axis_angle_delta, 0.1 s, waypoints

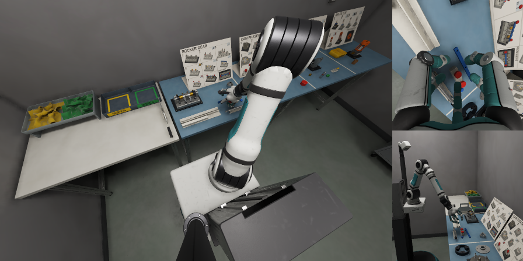R 514 -293 107, 53 -3 -85, 19 -97 15, 57, tips 0 -37 147, 34 -11 146, 22 29 147, -21 29 146, -34 -11 146. Base. Camera 3 159 783, 46 -20 -87, -39 -92 0

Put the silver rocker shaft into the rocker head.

position: -3.0 -4.6 -1.2; rotation: 0.57 -0.31 -0.76 13.1; gripper: 5.8; thumb: 0.0 0.0 0.0; index: 0.1 -0.1 0.0; middle: 0.1 0.0 0.0; ring: -0.1 0.1 0.0; little: -0.1 -0.1 0.0
base: 0.0 0.0 0.1
